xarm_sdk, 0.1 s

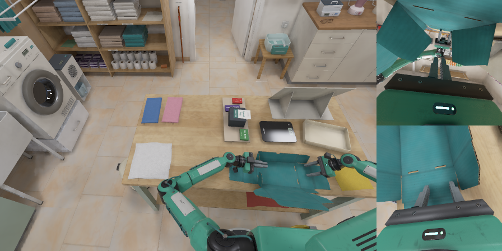R 529 -298 898, 4 65 -76, 100 -6 0, 50. L 513 -26 978, -5 -99 -12, 100 -5 0, 7. Base. Camera 53 326 1988, 58 8 -81, 7 -100 -5
right.set_servo_cartesian([528.6, -298.2, 898.1, 179.8, -40.7, 86.8])
right.set_gripper_position(388)
left.set_servo_cartesian([512.9, -25.9, 978.0, 178.8, 83.0, 85.7])
left.set_gripper_position(55)
base.move(0.0, 0.0, 0.0)

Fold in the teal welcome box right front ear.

right.set_servo_cartesian([527.2, -298.7, 888.2, 180.0, -39.9, 86.6])
left.set_servo_cartesian([509.5, -36.4, 986.2, 179.3, 83.0, 86.1])
left.set_gripper_position(364)
